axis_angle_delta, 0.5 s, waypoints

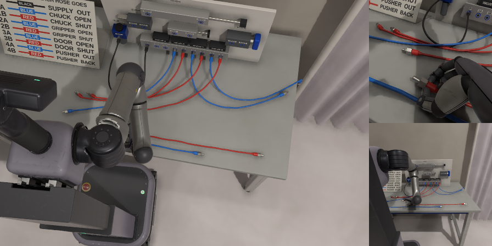R 230 -117 780, 6 61 -79, 99 -10 0, 2, tips 15 26 90, 16 47 91, 5 36 56, -9 34 51. Base. Camera -178 -425 2281, 30 4 -95, 9 -100 -2

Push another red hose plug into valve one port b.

position: 1.4 -0.2 1.9; rotation: 0.55 -0.18 -0.81 1.8; gripper: 0.0; thumb: 0.1 1.6 -0.8; index: 0.2 -1.3 -0.7; middle: 0.0 0.1 -0.3; ring: 0.0 0.1 -0.3
base: 0.0 0.0 0.0
